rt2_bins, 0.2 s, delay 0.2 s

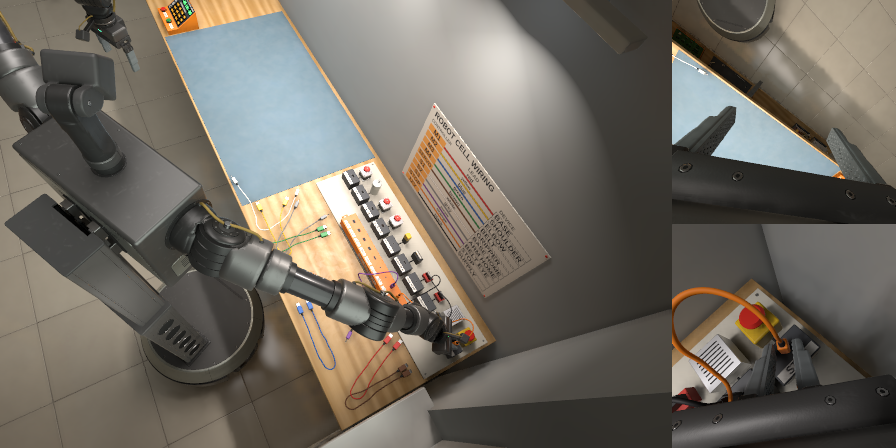R 398 -881 70, 31 -59 -75, -88 -47 0, 21. L 368 436 443, 0 0 -100, 0 100 0, 110. Base. Camera -103 -584 1360, 42 18 -89, 59 -80 11

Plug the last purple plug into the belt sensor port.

0 125 133 137 128 128 128 200 128 128 128 128 128 128 0 128 128 128
